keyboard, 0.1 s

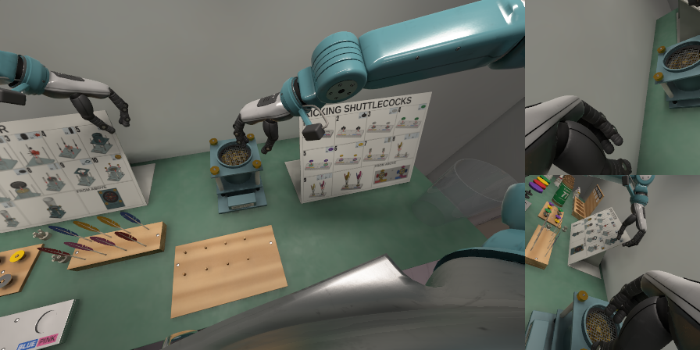R -19 289 307, -13 99 5, -93 -14 35, 36, tips 15 22 125, 21 72 125, 4 73 125. L -374 280 374, 0 100 0, -55 0 -84, 19, tips 15 -30 125, 21 -64 126, 4 -64 125. Base. Head -19 53. Camera 532, 0 80 60, 100 0 0

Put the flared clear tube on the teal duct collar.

L> a6 f1 s4 q1 B 0 0 -0.5
